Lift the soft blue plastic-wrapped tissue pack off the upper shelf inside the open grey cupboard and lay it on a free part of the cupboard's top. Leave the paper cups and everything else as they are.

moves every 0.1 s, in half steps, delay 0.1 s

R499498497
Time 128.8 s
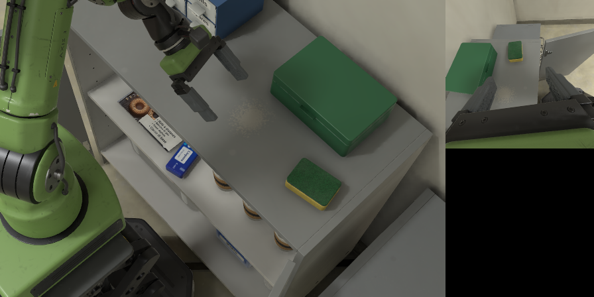C563 R510743395563566460447500415094e448653397

R501502498
R501516498e500518500
R501532498e501536498
R499546496e500548500
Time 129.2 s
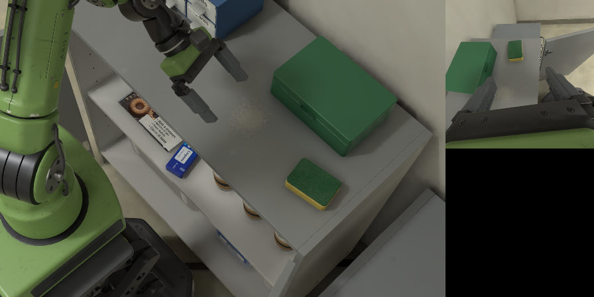C563 R510746395563566460447500415094e449654398

R499550496e503550505
R499548497e503546505
R501540498e500542500
R501538498e498542499
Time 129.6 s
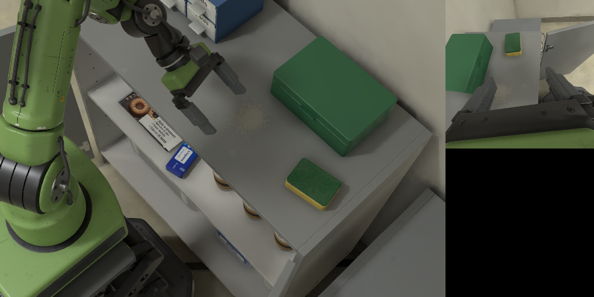C563 R510758395563566460447500415094e449667399

R499536496e497540497
R499524497e496532492
hold
hold
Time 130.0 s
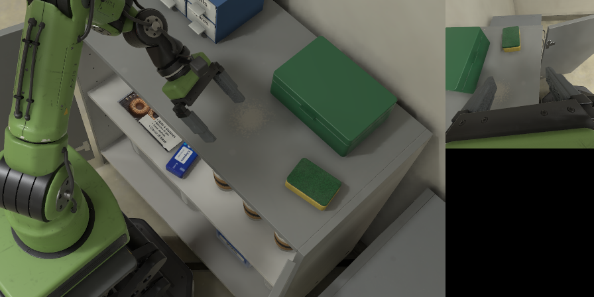C563 R510763395563566460447499415094e448673397

hold
hold
hold
R474510496499494504477
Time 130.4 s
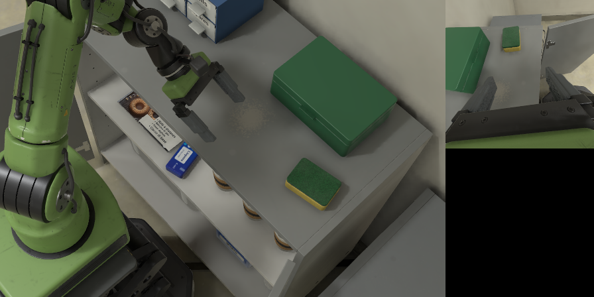C563 R510763395563566460447500415094e448673397

R445520494497490509500
R420526494493486515500
R406532496492482516500
R399538498492480518500
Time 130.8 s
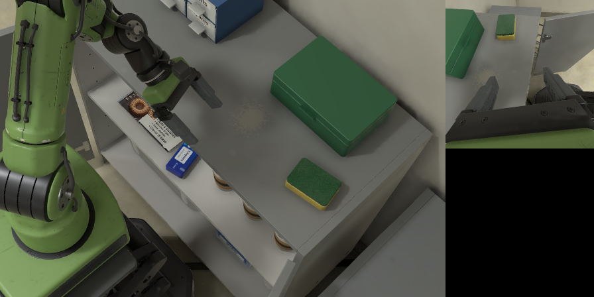C563 R495768395562570463456492411071e443672397

R399544498491480520500
R401550501489478522500
R403556506489476522500
R413566513489476520500
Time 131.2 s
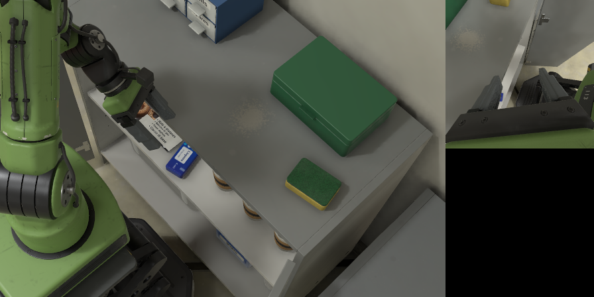C563 R474779395557576468473480406071e435674402

R426578520492478518500
R444590528492478516500
R461596534496478513500
R475602536499478510500
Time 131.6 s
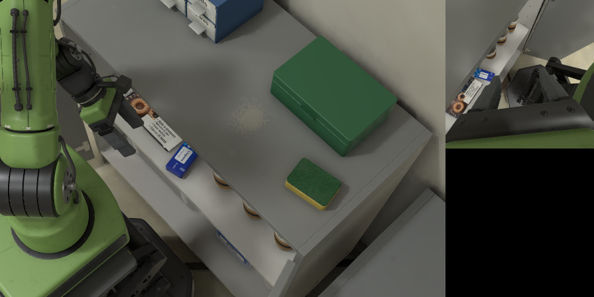C563 R462797401553580472491472404071e430689414

R482602534502478507500
R486604529503478505500
R487604525505478504500
R489606522508474503500
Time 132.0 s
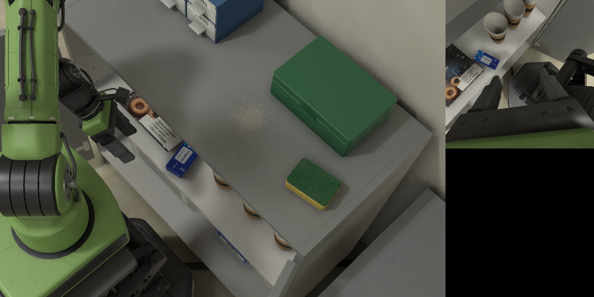C563 R458820408554582481507473404071e426710425

R492604518509472503500
R501604522509468505500
R515598526508466507500
R527582528510464508500
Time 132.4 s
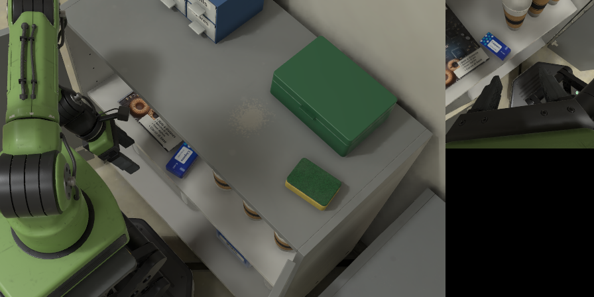C563 R458840412554584495526477406071e423727428

R535562528510464508500
R542542527512464508500
R545528523513462506500
R542520518513464504500
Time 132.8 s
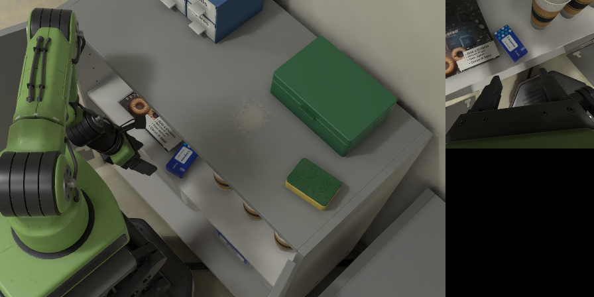C563 R466853418547587516553487416071e431744428

R540516513516464501500
R537512508517464499500
R534510505517466499500
R531506502517470499500
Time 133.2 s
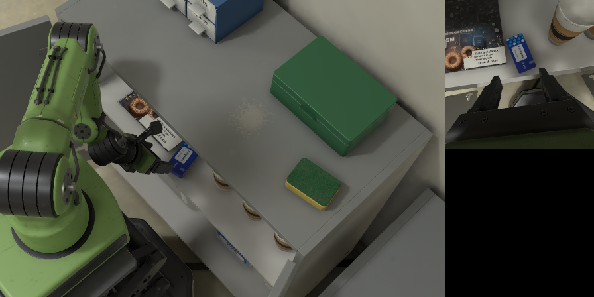C563 R474857420540584537573495432071e439752426

R525504500515472499500
R519502500513478498500
R515500499511484497500
hold
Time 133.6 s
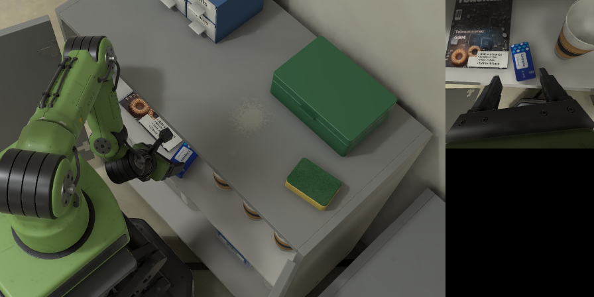C563 R478858421535580549582500443071e443757424

R503498499503496499500
hold
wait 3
R501496498
hold
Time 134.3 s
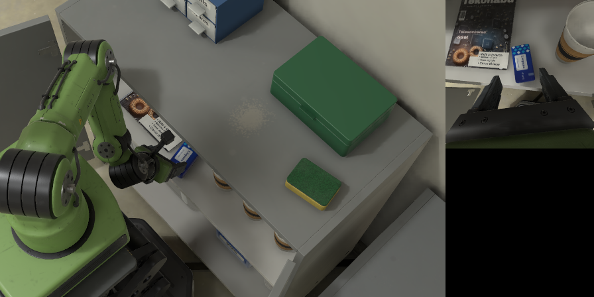C563 R478858421534579552584500446071e443760424

R499496497
hold
hold
hold
R512520508508500496500
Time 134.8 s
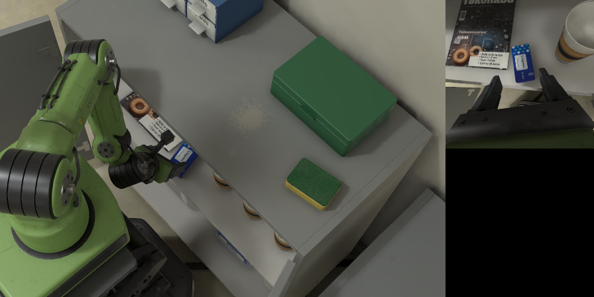C563 R478858420534579552584500445071e443759424

R525544519513500492500
R532556525514500490500
R529554527511500491500e519558468
R523548525508500494500e502546475
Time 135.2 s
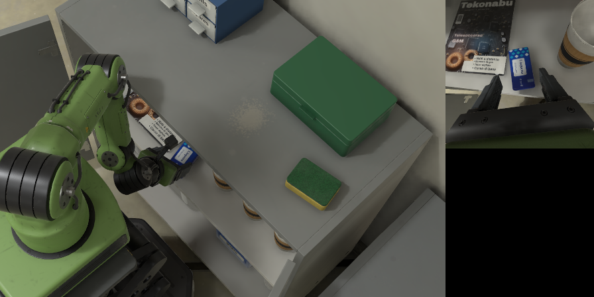C563 R483867425538572558584500446071e449770418

R518540523e491534482
R513530519e489524490
R508520513499500502500e491514495
R503510505
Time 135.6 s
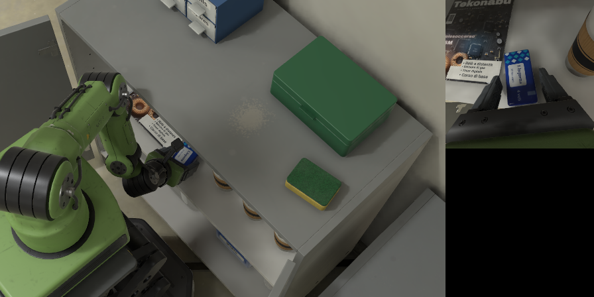C563 R487875430539570560584500445071e447776415

hold
hold
R500496500500500500469
hold
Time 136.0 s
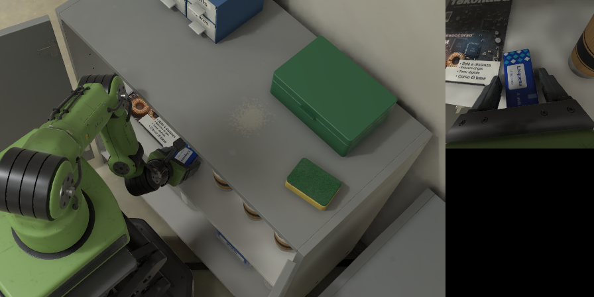C563 R487876430538571559584500445071e447776415

hold
hold
hold
hold
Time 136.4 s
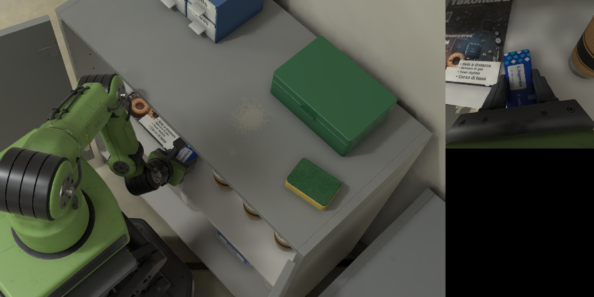C563 R487876430538571559584500445041e447776415

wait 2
R499496497
R497484495
R495466490
R488450479
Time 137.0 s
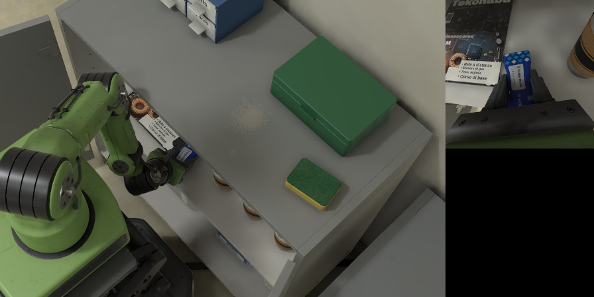C563 R486873429538571559584500445040e447774416

R484444472
R488460479
hold
hold
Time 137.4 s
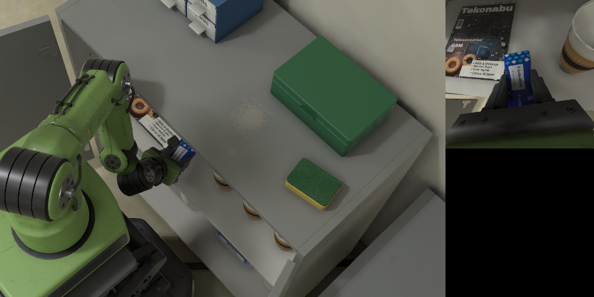C563 R484865426538571559584500445040e450768419

hold
R483490501495508503500
R463482504491516503500e530458510
R446472510486524504500e530452510
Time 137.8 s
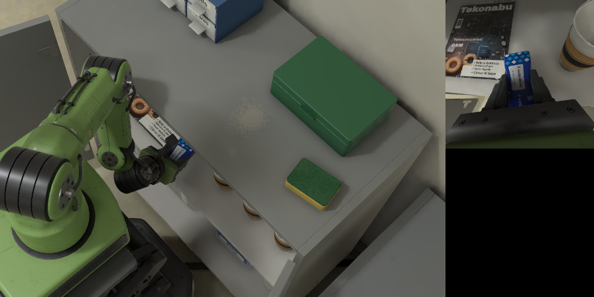C563 R480864426540574554581499441040e453764420

R436468510484528505500
R427458511484532503500
R422448508487534502500
R422434499488534498500e406440534
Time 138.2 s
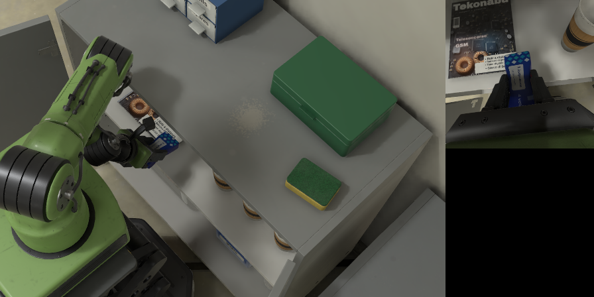C563 R468857428547579538568495427040e451758422

R424426494491530497500e391424531
R432414488492526497500e403412520
R444406484492522497500e431404511
R456400481494518498500
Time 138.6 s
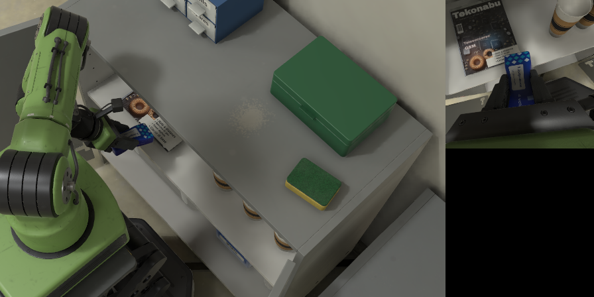C563 R452839426555581521551488415040e429738428

R464394482496516501500e456386492
R471394480496512501500
R475392479496510499500
R478392476496510499500
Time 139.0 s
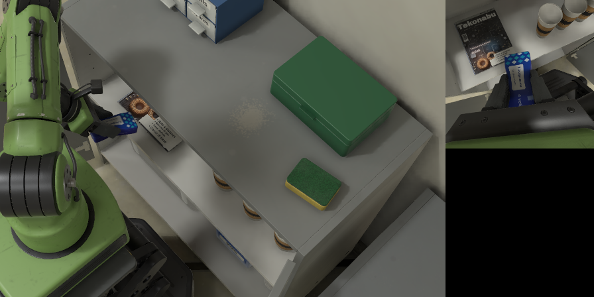C563 R445817423556581515543487411040e423714425

R483392475498510499500
R488390473498508499500
R494390473499508497500
R514396484502508494500
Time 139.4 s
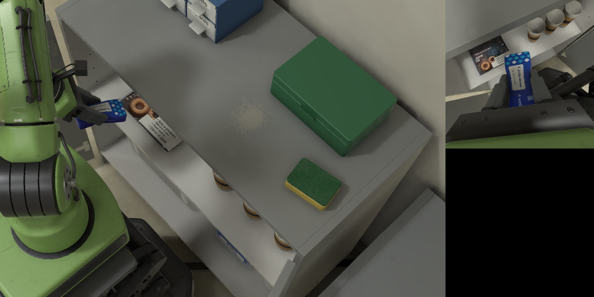C563 R442794418557581511538486408040e423691415

R537404497506506494500e530418441
R566426516507502492500e549442455
R589450530509500492500
R600474535511498493500
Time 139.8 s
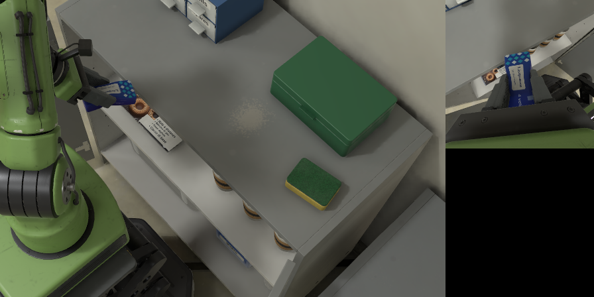C563 R452779420561578514535489407040e428679406

R604486535512496496500
R603498532512492496500
R597506530512492496500
R588512527510492495500
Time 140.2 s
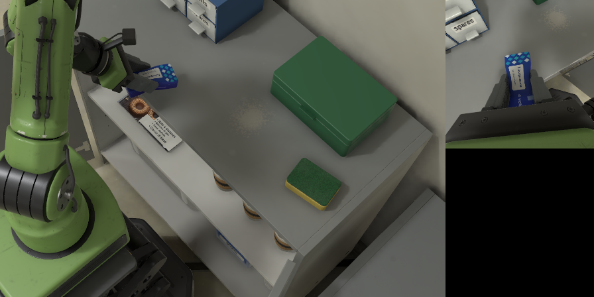C563 R476778429563574523539495408040e446678404

R578514524510494495500
R565518520509494497500
R554524516507496498500
R538530513504496499500
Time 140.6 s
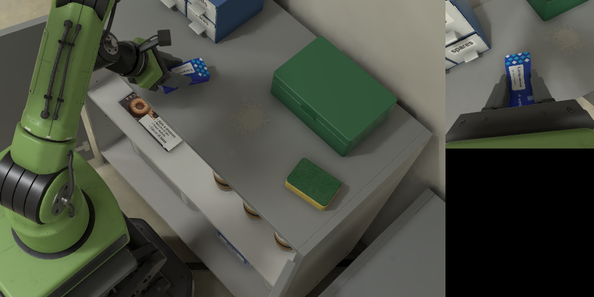C563 R490782434564571529542499409040e457683405

R525532508
R513526504
R508518503
R502510501
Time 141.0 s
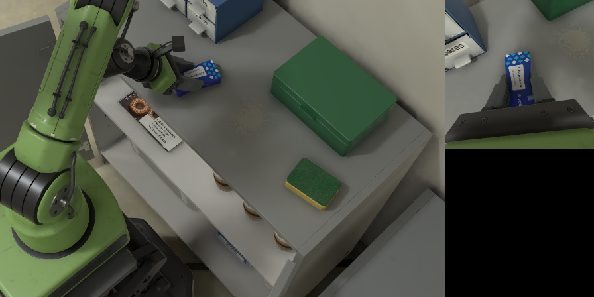C563 R494788435564571530543500410040e461689408

R501502498
hold
hold
R501498498500500500530
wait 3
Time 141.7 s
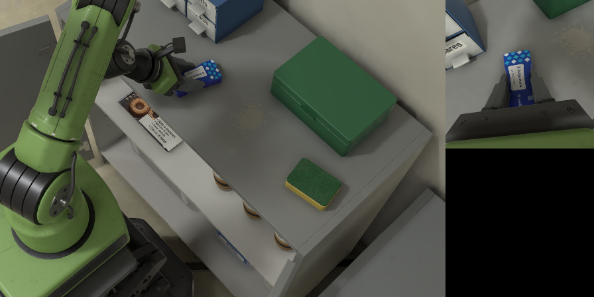C563 R494788435564571530543500410040e461689408

hold
hold
R499498497
hold
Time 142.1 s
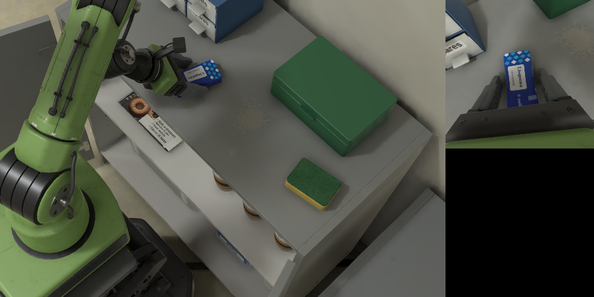C563 R494788435564571530543500410070e461690408

R499488497
R497472497e501480484
R494454494
R492442493
R491434495
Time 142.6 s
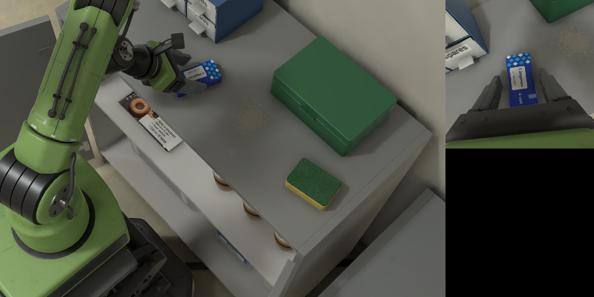C563 R493782435564571530543500410070e460682403

R490430492
R490434492
R490440492
R493458496
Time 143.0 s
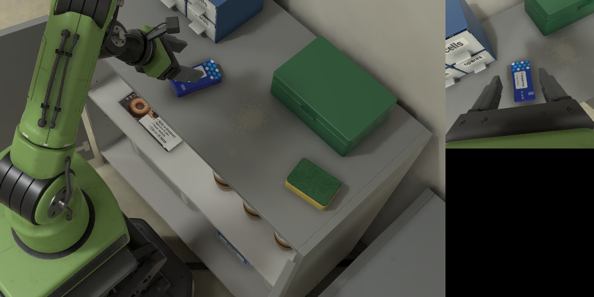C563 R492770434564571530543500410070e456674395

R497478497
hold
hold
hold
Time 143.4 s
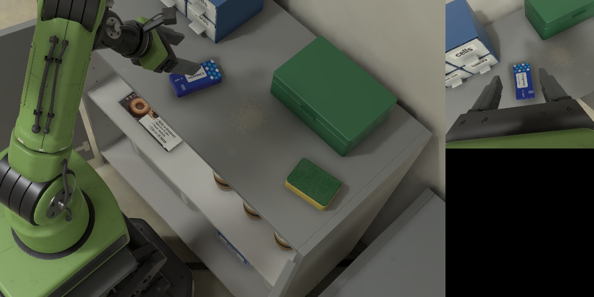C563 R491765434564571530543500410070e454670390

hold
hold
hold
hold
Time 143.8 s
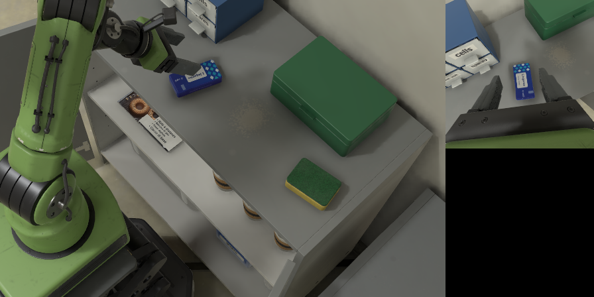C563 R491765434564571530543500410070e454670390

hold
hold
hold
hold
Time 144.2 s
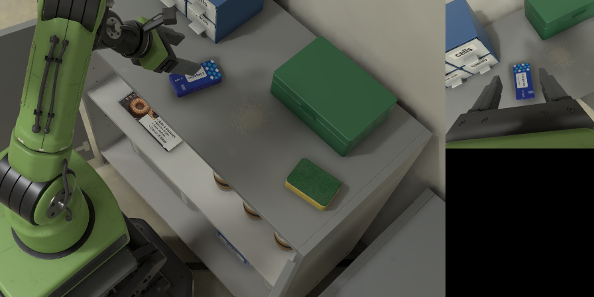C563 R491765434564571530543500410070e454670390

done
